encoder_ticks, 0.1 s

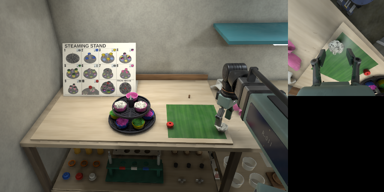R joints 68 88 38 39 0 -88 -40, 250 -497 873, 0 0 -100, 47 88 0, 61. Torso joints 630. Base. Camera 272 268 1456, 35 -76 -55, -91 -40 -3
2822,3048,38,39,2048,1046,1591,61,630,0,0,2048

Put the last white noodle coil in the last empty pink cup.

2823,3042,38,38,2046,1051,1591,61,630,0,0,2048
